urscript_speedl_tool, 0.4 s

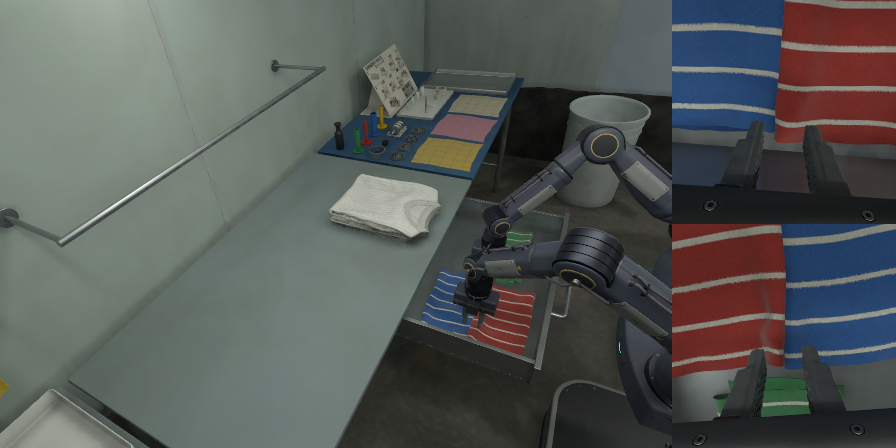R 379 981 927, 0 100 0, -88 0 48, 28. L 287 981 754, -1 100 0, 88 0 -48, 30. Base. Camera 1772, -7 61 79, 99 11 0

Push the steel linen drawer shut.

speedl(in_tool([0.005, -0.023, -0.039, 0.00, 0.00, 0.00]), a=5) # right
rq_move(191) # right
speedl(in_tool([0.003, 0.022, -0.041, 0.00, 0.00, 0.00]), a=5) # left
rq_move(186) # left
set_base([0.000, 0.000, 0.000])
